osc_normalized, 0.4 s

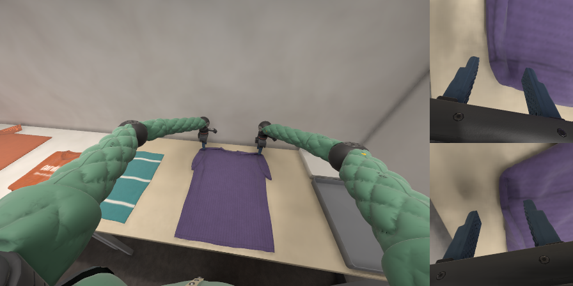R 984 -219 51, -4 0 -100, -100 0 4, 54. L 982 205 54, -5 0 -100, -100 1 5, 54. Base. Camera 155 11 822, 74 10 -66, 13 -99 0

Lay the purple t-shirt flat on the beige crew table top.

[-0.042, -0.001, 0.194, -0.003, -0.076, 0.000, -0.07, -0.021, 0.021, 0.191, -0.001, -0.076, 0.000, -0.08, 0.000, 0.000, 0.000]
